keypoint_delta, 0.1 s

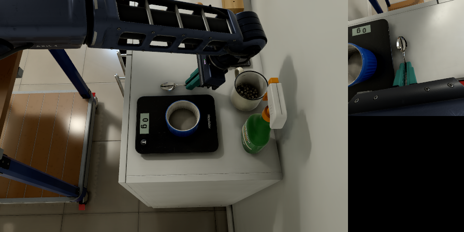R 38 656 389, -50 87 -3, -7 0 100, 6. Camera 679, -1 92 40, 100 2 0

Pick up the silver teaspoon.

R499486520505500488499500475
